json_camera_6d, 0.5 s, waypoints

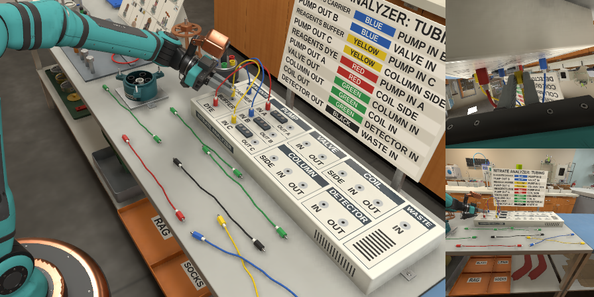R 20 -169 1238, 85 53 -2, 39 -60 70, 14. Camera 769, 0 -76 -65
{"arm": {"position": [0.020, -0.169, 1.238], "rotation": [-0.360, 0.604, 0.712, 0.390, -0.595, 0.702], "gripper": 0.014}}

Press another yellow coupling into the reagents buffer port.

{"arm": {"position": [0.021, -0.162, 1.245], "rotation": [-0.354, 0.608, 0.711, 0.391, -0.595, 0.703], "gripper": 0.000}}
